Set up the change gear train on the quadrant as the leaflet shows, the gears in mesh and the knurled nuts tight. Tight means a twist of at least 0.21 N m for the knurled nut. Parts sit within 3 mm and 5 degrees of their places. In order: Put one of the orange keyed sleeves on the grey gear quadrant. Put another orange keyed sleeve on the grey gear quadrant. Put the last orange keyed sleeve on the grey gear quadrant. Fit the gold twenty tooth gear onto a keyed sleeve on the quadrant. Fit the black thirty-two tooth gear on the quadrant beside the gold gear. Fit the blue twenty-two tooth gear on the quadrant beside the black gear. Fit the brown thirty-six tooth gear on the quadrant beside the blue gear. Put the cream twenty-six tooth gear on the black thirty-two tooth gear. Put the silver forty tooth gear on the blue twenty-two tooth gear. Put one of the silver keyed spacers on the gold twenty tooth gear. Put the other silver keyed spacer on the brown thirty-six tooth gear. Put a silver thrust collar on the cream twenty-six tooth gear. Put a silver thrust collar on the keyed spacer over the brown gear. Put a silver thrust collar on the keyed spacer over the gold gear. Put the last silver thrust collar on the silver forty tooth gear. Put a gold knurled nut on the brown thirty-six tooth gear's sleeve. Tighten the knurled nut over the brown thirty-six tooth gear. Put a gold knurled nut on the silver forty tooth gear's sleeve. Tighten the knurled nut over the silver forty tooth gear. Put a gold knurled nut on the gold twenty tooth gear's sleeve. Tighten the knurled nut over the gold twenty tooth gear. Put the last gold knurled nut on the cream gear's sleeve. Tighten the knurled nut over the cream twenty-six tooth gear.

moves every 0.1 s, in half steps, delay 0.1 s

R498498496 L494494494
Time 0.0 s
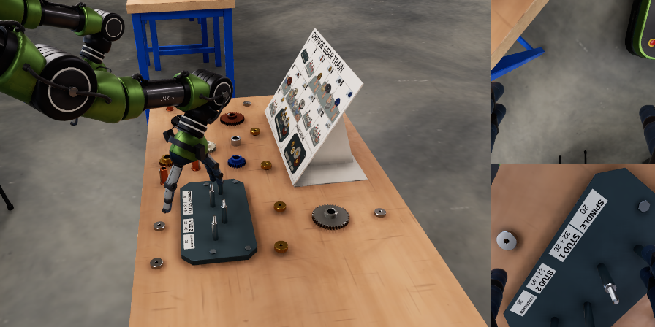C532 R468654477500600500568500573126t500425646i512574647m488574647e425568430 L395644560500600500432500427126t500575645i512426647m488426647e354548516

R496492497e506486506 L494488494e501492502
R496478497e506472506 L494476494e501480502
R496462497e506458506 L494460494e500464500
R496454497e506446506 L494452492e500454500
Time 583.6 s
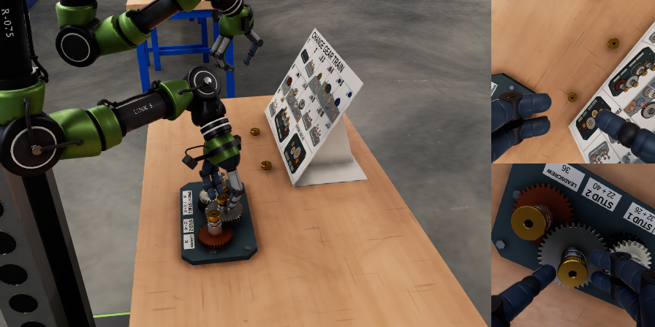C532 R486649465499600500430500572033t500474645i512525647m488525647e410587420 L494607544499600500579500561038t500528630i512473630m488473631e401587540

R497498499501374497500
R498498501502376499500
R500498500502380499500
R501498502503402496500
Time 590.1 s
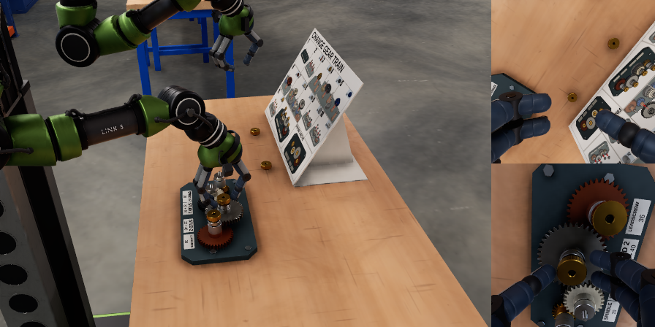C532 R486649465500600500406500467033t500474646i512524647m488524647e396583414 L494607544499600500579500561038t500528630i512473630m488473631e402587540

hold
Rt500505500i500495500m500495500
Rt500500499i500495500m500495500
Rt500499500i500495500m500495500
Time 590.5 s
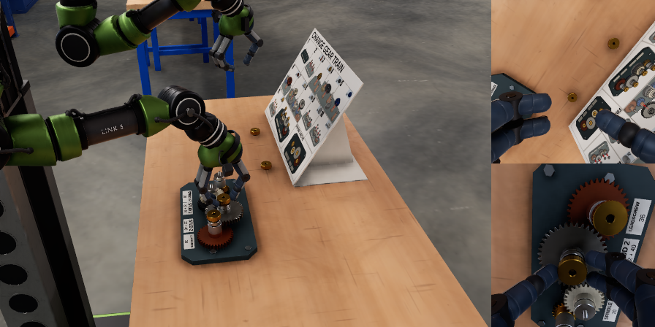C532 R486649465500600501406501467025t500478646i512519647m488520647e396583414 L494607544499600500579500561038t500528630i512473630m488473631e402587540

R497500499i500495500m500495500
Ri500499500m500495500
Rm500494500
R500500500500512500500t500505499i500496499m500497499
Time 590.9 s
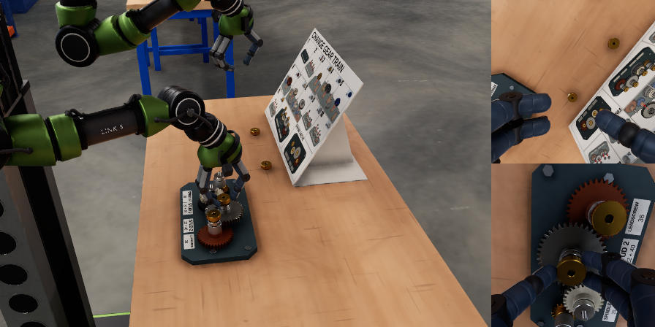C532 R486649465500600501406500467023t500476646i512517647m488515647e396583414 L494607544500600500579500561038t500528630i512473630m488473631e402587540

R500500500500542500500t500510497i500492497m500495497
R500500500500572500500
R499500498500592500500m500494497
R499500498499602498500t500509497m500493498
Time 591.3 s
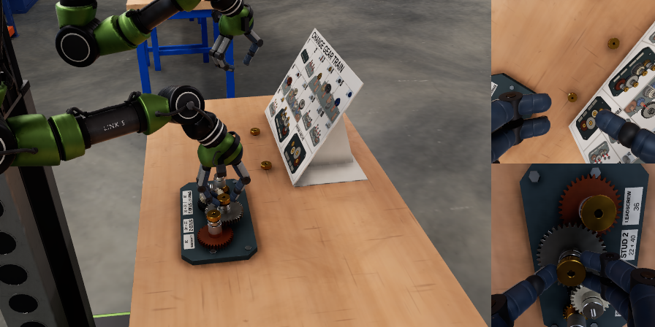C532 R486649465500600501401500490020t500478645i512515646m488515646e397583413 L494607544499600500579500561038t500528630i512473630m488473631e402587540

R499500498499604498500
R500498500499606498500i500493498
R501500497499606498500t500510497m500492497
R501500497497606499500
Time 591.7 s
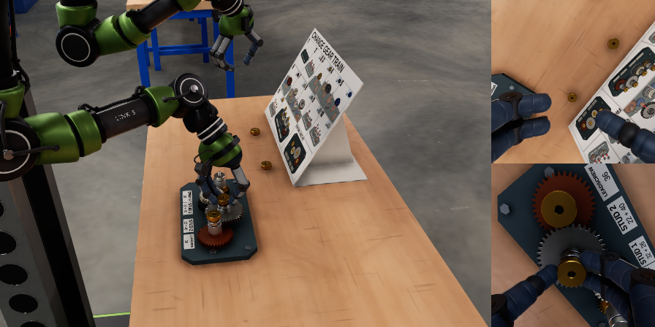C532 R486649465500600501410500544019t500478645i512515646m488515647e404585415 L494607544499600500579500561038t500528630i512473630m488473631e401587540

R499500498498606501500t500511496i500492497
R499498498498606501500t500511496i500490497m500489496
R499498498498606501500
R498498496498594501500
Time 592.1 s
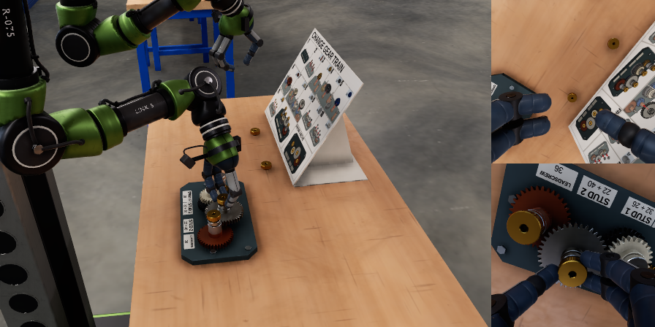C532 R486649465500600500449500586019t500479645i512515647m488515647e412587421 L494607544499600500579500561038t500528630i512473630m488473631e401587540

R498498496498564501500i500490496
hold
hold
hold
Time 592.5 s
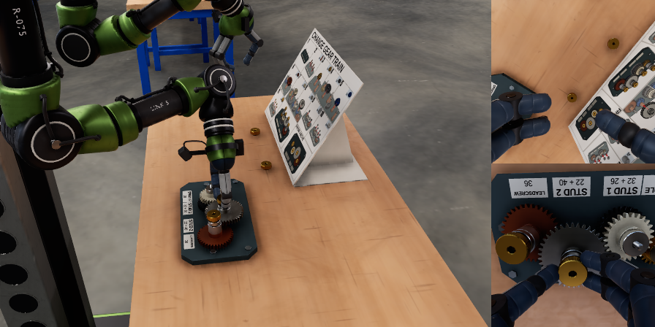C532 R486649465500600500482500598019t500479645i512515647m488515647e417588426 L494608544499600500579500561038t500528630i512473630m488473631e401587540

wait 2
Rt500506498i500494498m500493498
Rt500501500i500499500m500499500
Rt500499500i500501500m500501500
Rt500497500i500502500m500502500
Rt500496500i500503500m500503500
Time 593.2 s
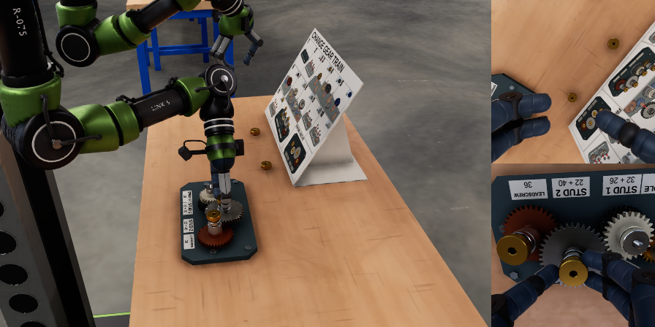C532 R486649465500600499483501598022t500478645i512517647m488517647e417588426 L494607544499600500579500561038t500528630i512473630m488473631e401587540

Rt500495500i500507499m500506499
Rt500498500i500507499m500507499
hold
R498498501500486500500i500502500m500503500
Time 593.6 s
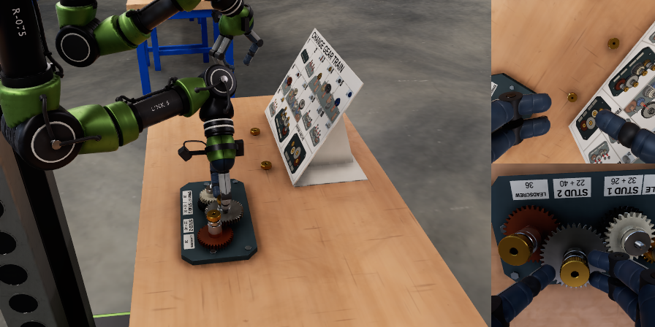C532 R486649464500600499482501598032t500474645i512524646m488523646e417588426 L494607544499600500579500561038t500528630i512473630m488473631e401587540

R498498501500450500500
R498498501502414499500m500499500
R496500500502390499500
R496500500501380497500
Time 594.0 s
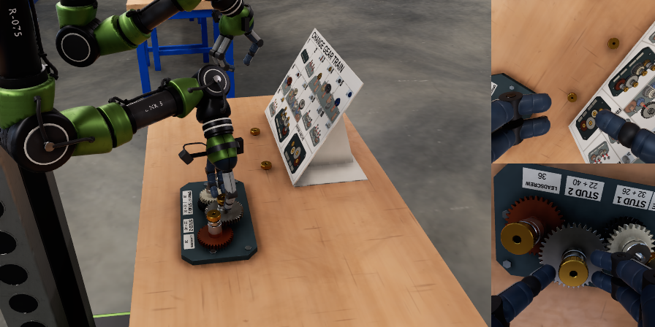C532 R486649465499600500456500590033t500474645i512525646m488525646e415587424 L494607544499600500579500561038t500528630i512473630m488473631e401587540

R497500499499376498500
R499500498501374497500
R499498498501372497500
R499498498501374497500
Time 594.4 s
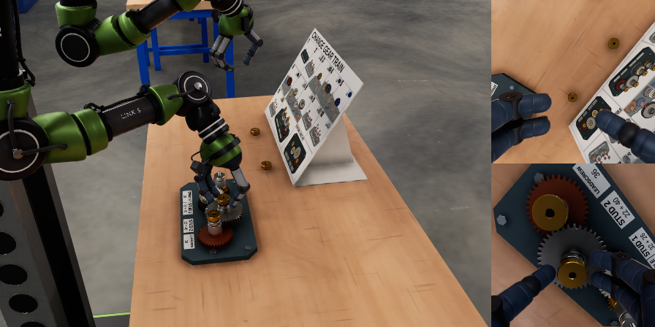C532 R486650465499600500409499542033t500474645i512525646m488524646e407586417 L494607544499600500579500561038t500528630i512473630m488473631e401587540

R500498500501378497500
R500496500503390496500
R502496499503422496500
hold
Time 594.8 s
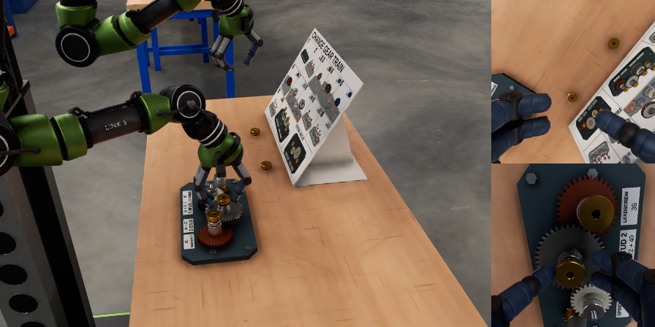C532 R485650465499600499402499479033t500474645i512525646m488524646e398584414 L494607544499600500579500561038t500528630i512473630m488473631e402587540

hold
hold
hold
hold
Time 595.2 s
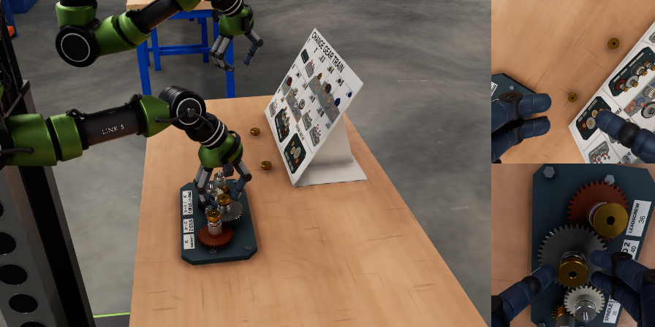C532 R486649465500600500406500467033t500474645i512525646m488524646e396583414 L494607544499600500579500561038t500528630i512473630m488473631e402587540

Rt500504500i500496500m500496500
hold
Ri500496500m500496500
Rt500504500i500496500m500496500
Rt500499500i500496500m500496500
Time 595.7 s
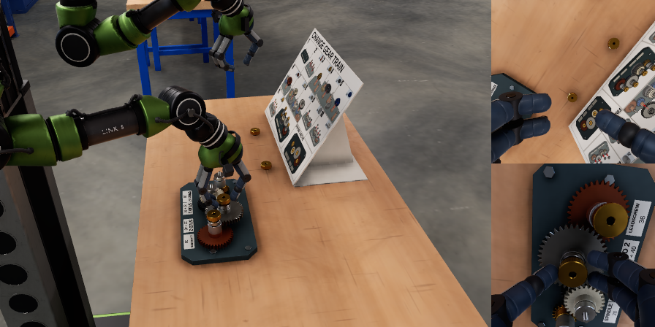C532 R486649464500600500406500467027t500477645i512521646m488521646e396583414 L494607544499600500579500561038t500528630i512473630m488473631e402587540

Ri500496500m500496500
Rt500498500i500496500m500496500
Ri500496500m500501500
R498498501500508500500i500496500m500501500
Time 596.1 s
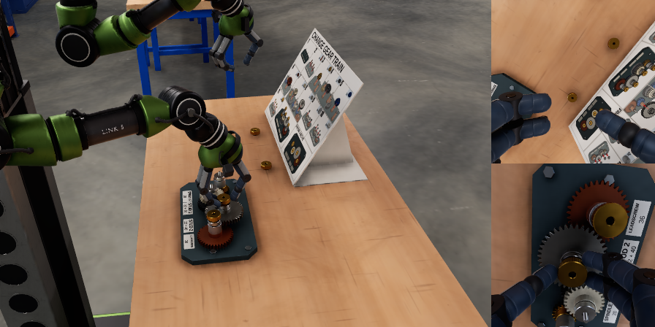C532 R486649464500600500406500467023t500476645i512517646m488517647e396583414 L494607544499600500579500561038t500528630i512473630m488473631e402587540

R498498501500534500500i500501500m500499500
R498498501500566500500t500504499i500497499m500495499
R498500501500588500500t500507498i500496498m500493498
R500500500499600498500t500506499m500496499
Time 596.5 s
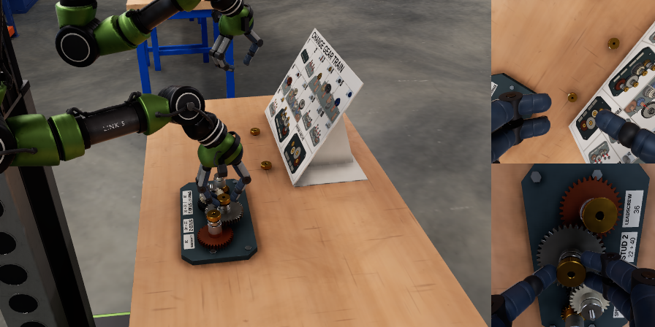C532 R486649465499600500401499487022t500477645i512515646m488516646e397583413 L494607544500600500579500561038t500528630i512473630m488473631e402587540

R501498502499604498500t500506498m500496499
R501498502499606498500t500507498i500496499m500495498
R501498502499606498500t500508498m500494498
R502498499499606498500i500494498
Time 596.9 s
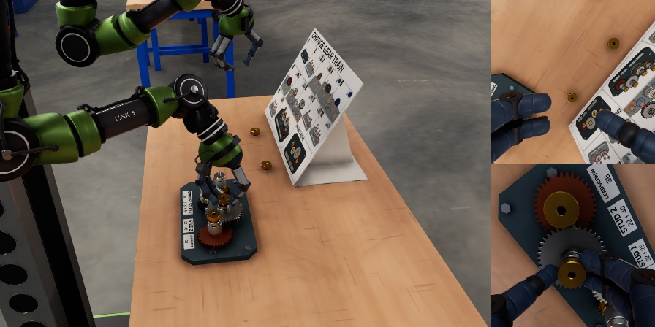C532 R486649465500600500409499542020t500478645i512515646m488516646e404585415 L494607544500600500579500561038t500528630i512473630m488473631e402587540

R502500499499606498500t500508498m500493498
R500500500499606498500t500509497i500492497m500491497
R500500500498606501500t500510496i500491497m500490496
R502500499498598501500
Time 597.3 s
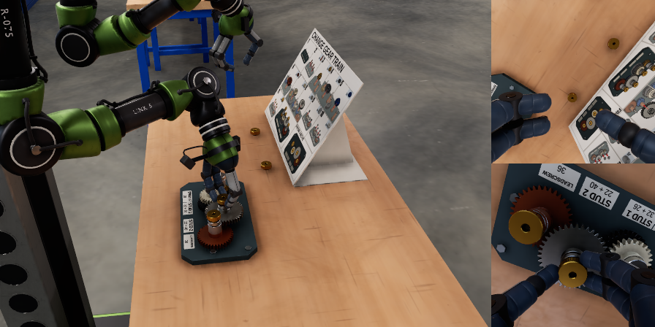C532 R486649465501600500447500585019t500479645i512515646m488516646e411587421 L494607544500600500579500561038t500528630i512473630m488473631e401587540

R502500499498570501500t500509497
R502498499498540501500
hold
hold
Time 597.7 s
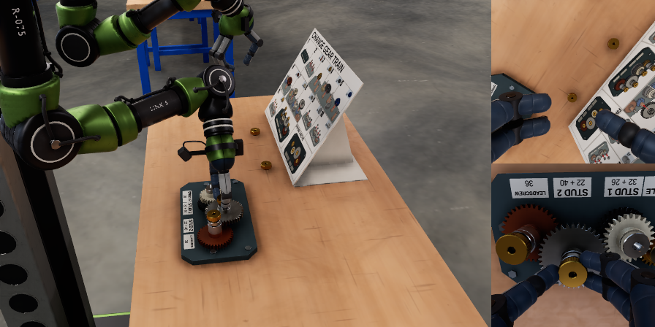C532 R486649465500600499481501598019t500479644i512515646m488516646e417588426 L494607544500600500579500561038t500528630i512473630m488473631e401587540

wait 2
Rt500506498i500494498m500493498
Rt500502499i500498499m500498499
Rt500499500i500501500m500501500
Rt500498500i500502500m500502500
Rt500497500i500503500m500503500
